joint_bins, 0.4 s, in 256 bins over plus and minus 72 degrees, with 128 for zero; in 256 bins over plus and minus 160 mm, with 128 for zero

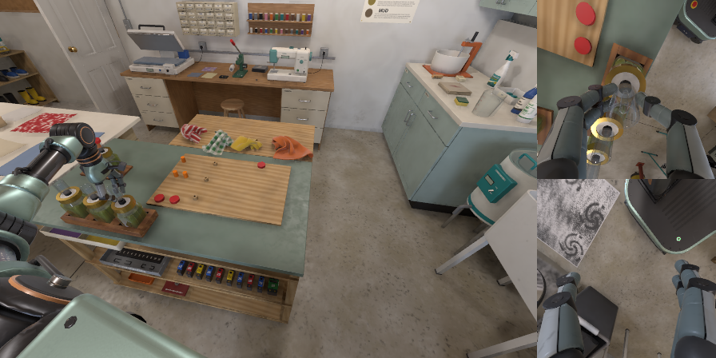R joints -41 8 86 6 -56 -50, 51 -299 640, -18 -4 -98, 61 78 -15, 126, tips 0 -75 146, 12 74 147, -12 74 147. L joints 14 70 62 66 -93 2, 395 705 1042, 0 0 -100, -88 -48 0, 23, tips 0 20 144, 12 -20 146, -12 -21 146. Torso joints 822. Base. Camera 128 32 1588, 67 26 -69, 37 -93 0

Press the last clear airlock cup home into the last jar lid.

128 128 128 128 128 128 255 128 128 128 128 128 128 128 128 128 128 127 127 127 129 128 17 128 128 128 128 128 128 128 128 128 128 128 128 128
